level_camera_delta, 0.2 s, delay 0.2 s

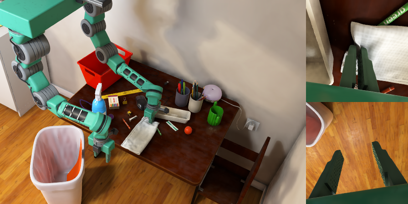R -143 1285 905, 0 100 0, 88 0 -48, 55. L 95 1435 1271, 0 100 0, -49 0 -87, 6. Base. Camera 2184, 5 70 71, 100 -7 0

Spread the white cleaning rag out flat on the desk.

R500500500 L493496489500500500494 B500500500
